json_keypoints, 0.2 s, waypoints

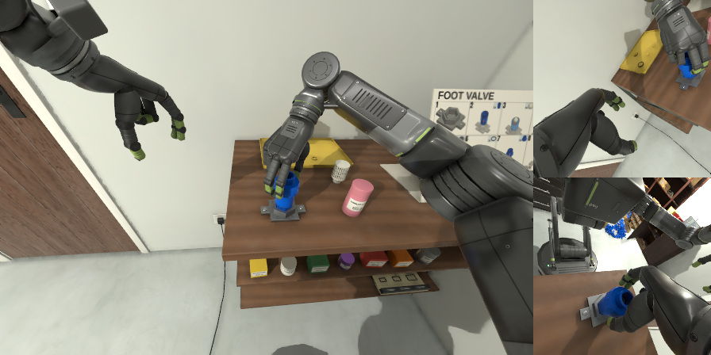R 528 -105 936, 0 1 -100, -70 71 0, 66, tips 15 6 124, 24 87 125, 6 88 126, -10 41 65, -21 39 60. L 551 140 1033, 0 0 -100, -87 50 0, 70, tips 15 -5 125, 24 -89 126, 6 -90 125, -10 -40 66, -21 -39 59. Base. Head -8 22. Camera 231 -12 1192, 78 -12 -62, -13 -99 4
{"right": {"points": [528.1, -106.2, 1056.4, 558.4, -136.3, 936.2, 497.9, -74.6, 936.6], "thumb": [15.2, 5.9, 124.5], "index": [23.6, 86.9, 125.3], "middle": [6.1, 87.7, 125.7], "ring": [-10.3, 40.7, 64.9], "little": [-21.2, 38.8, 59.5]}, "left": {"points": [551.4, 140.6, 1153.4, 512.3, 162.7, 1033.4, 590.2, 118.2, 1033.4], "thumb": [15.0, -4.7, 124.6], "index": [23.6, -89.0, 125.6], "middle": [6.3, -89.7, 125.3], "ring": [-9.8, -39.9, 66.4], "little": [-21.5, -39.1, 59.3]}, "base": [0.0, 0.0, 0.000], "head": [-0.132, 0.386]}

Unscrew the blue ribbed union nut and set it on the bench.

{"right": {"points": [528.5, -105.6, 1056.3, 553.3, -140.5, 936.1, 503.6, -69.2, 936.5], "thumb": [15.3, 5.3, 124.5], "index": [23.5, 87.1, 125.3], "middle": [6.0, 88.2, 125.7], "ring": [-10.3, 40.7, 65.1], "little": [-20.9, 38.8, 59.6]}, "left": {"points": [551.5, 140.6, 1153.4, 512.3, 163.0, 1033.4, 590.4, 118.3, 1033.3], "thumb": [15.2, -4.3, 124.6], "index": [23.6, -89.4, 125.7], "middle": [6.3, -90.2, 125.3], "ring": [-9.8, -39.5, 66.1], "little": [-21.3, -38.4, 59.5]}}
